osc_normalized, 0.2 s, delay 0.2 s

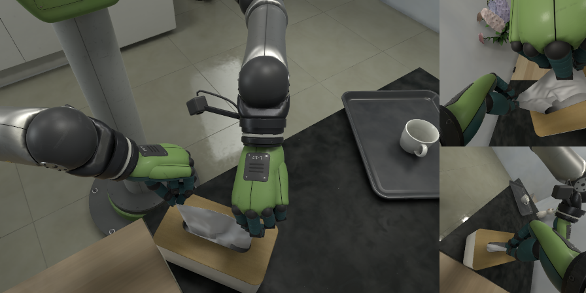R 614 -23 222, 26 2 -96, -8 100 0, 0, tips 14 39 125, 24 48 125, 6 48 126, -10 43 56, -22 42 51. L 724 60 219, 25 5 -97, -69 71 -14, 0, tips 16 -40 125, 24 -49 125, 5 -47 126, -10 -43 56, -22 -42 51. Camera 882 -97 708, -52 31 -80, 52 86 -1

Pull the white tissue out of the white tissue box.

[-0.017, 0.000, 0.105, 0.000, 0.000, 0.000, 1.00, 0.000, 0.000, 0.000, 0.000, 0.000, 0.000, 0.000, 0.000, 0.000, 0.000, 0.000, 0.000, 0.000, 0.000, 0.000, -0.011, 0.016, 0.104, 0.000, 0.000, 0.000, 1.00, 0.000, 0.000, 0.000, 0.000, 0.000, 0.000, 0.000, 0.000, 0.000, 0.000, 0.000, 0.000, 0.000, 0.000, 0.000]
